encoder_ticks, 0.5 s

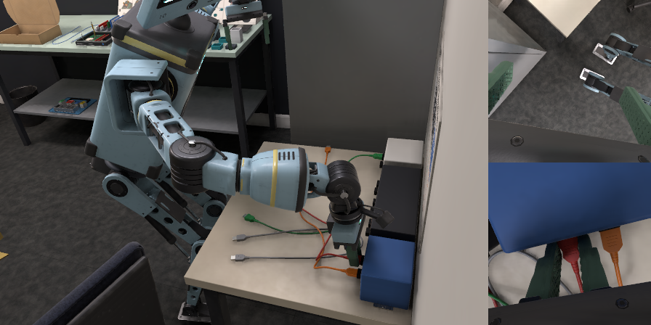R joints 113 63 -92 65 88 -73 19, 579 -568 48, 15 -5 -99, -30 -96 0, 19. L joints -12 135 82 132 -49 69 -170, 309 95 323, 9 -31 -95, -97 -26 0, 110. Torso joints 385. Base. Camera 482 -1288 819, -14 81 -56, 99 9 -11
3329,2769,996,2786,3047,1215,2268,19,1911,3588,2985,3552,1488,2836,115,110,385,0,0,2048

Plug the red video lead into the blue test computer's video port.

3329,2768,996,2788,3046,1216,2271,34,1911,3588,2985,3552,1487,2836,115,110,385,0,0,2048
